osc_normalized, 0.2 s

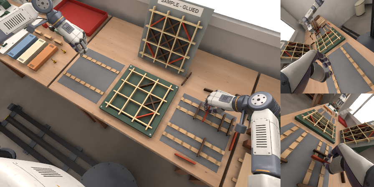R 623 -281 38, 0 8 -100, 11 99 8, 0, tips 15 38 124, 17 54 125, 7 44 66, -10 40 59, -20 39 54. L 550 348 139, 0 0 -100, -2 100 0, 17, tips 15 -31 124, 24 -62 125, 6 -62 125, -10 -40 66, -21 -39 59. Camera 262 -196 740, 36 27 -89, 52 -85 -5

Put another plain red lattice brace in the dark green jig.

[-0.004, 0.131, 0.141, 0.000, -0.001, -0.057, 1.00, 0.000, 0.000, 0.000, 0.000, 0.000, 0.000, 0.000, 0.000, 0.000, 0.000, 0.000, 0.000, 0.000, 0.000, 0.000, 0.000, 0.000, 0.000, 0.000, 0.000, 0.000, 0.66, 0.000, 0.000, 0.000, 0.000, 0.000, 0.000, 0.000, 0.000, 0.000, 0.000, 0.000, 0.000, 0.000, 0.000, 0.000]
